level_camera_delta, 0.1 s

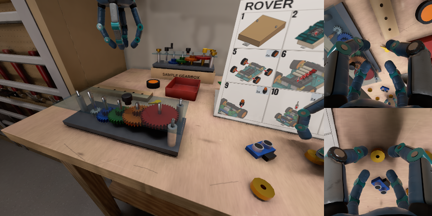R 280 157 125, 0 100 -1, -89 -1 -46, 44, tips 0 -29 123, 28 0 123, 0 28 123, -29 0 123. L -102 24 349, 0 100 0, -7 0 100, 36, tips 0 25 123, 24 0 123, 0 -25 123, -25 0 123. Base. Head 26 33. Camera 197, 0 55 84, 100 0 0

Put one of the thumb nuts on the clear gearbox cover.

R499503500500501500501i500500500m500501500r500500500 Lt500500500i500500500m500500500r500500500 B500500500
